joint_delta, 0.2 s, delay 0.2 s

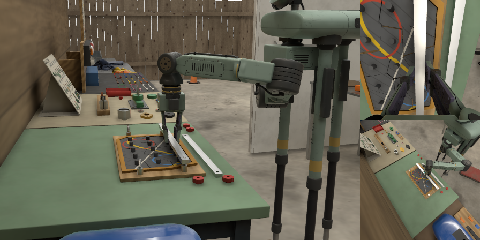R joints -77 106 79 116 -109 -92 -131, 629 119 60, 0 0 -100, -100 -1 0, 22. Torso joints 617. Base. Camera 864 1446 428, -19 -96 -22, -98 19 0

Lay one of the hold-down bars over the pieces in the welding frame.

R501492510506511507497479 B500500500
